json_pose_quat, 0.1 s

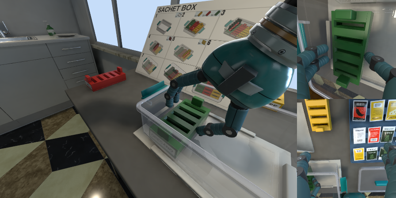R 460 -307 182, 0 0 -100, -49 -87 0, 126, tips 0 -75 146, 12 74 147, -12 74 147. L 374 -13 52, 22 38 -90, -45 -78 -43, 64, tips 0 42 145, 12 -40 147, -12 -40 147. Base. Head 15 35. Camera 193 23 208, 79 21 -58, 26 -97 0
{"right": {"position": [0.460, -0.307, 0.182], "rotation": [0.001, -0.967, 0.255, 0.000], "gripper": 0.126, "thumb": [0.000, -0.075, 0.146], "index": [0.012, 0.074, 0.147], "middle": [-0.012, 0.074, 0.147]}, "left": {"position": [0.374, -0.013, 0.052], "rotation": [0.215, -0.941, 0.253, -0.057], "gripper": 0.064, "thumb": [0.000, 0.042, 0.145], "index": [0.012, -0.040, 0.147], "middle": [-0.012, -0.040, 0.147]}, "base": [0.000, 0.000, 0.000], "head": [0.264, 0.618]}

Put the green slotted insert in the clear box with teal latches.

{"left": {"position": [0.377, -0.008, 0.052], "rotation": [0.215, -0.942, 0.253, -0.057], "gripper": 0.044, "thumb": [0.000, 0.029, 0.143], "index": [0.012, -0.030, 0.146], "middle": [-0.012, -0.030, 0.146]}, "head": [0.265, 0.615]}
